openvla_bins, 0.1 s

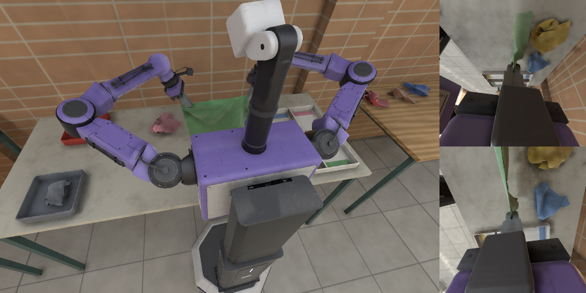R 145 -234 965, -23 67 71, -21 -74 63, 2. L -145 -194 918, 39 53 75, -2 -81 58, 3. Base. Camera 1667, 3 -65 -76

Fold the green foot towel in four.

127 131 135 128 128 128 0 128 131 135 125 124 123 0 128 128 128
